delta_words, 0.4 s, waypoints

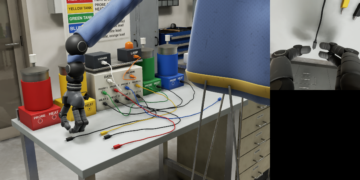R -288 533 1222, -13 98 -11, 72 2 -69, 23, tips 0 -23 159, 15 22 160, -15 22 160. Base. Camera 575, -1 28 96, 100 3 0

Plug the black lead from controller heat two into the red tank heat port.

R left 1 down 36 near 1 ccw 1 open 1t500500500i500501500
